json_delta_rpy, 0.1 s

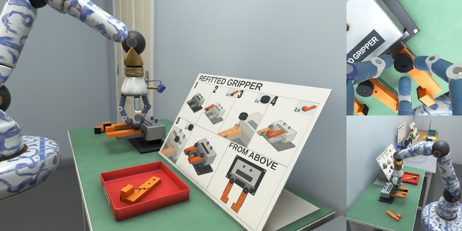R 464 -108 955, 0 -1 -100, -94 -34 0, 29, tips 0 -24 146, 19 12 146, -17 11 146. Base. Camera 212 -821 1165, 47 85 -24, 88 -48 2

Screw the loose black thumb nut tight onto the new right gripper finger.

{"arm": {"position": {"x": 0.6, "y": 0.5, "z": -0.1}, "rotation": {"roll": 0.1, "pitch": 0.5, "yaw": 12.7}, "grip": 0.26}}
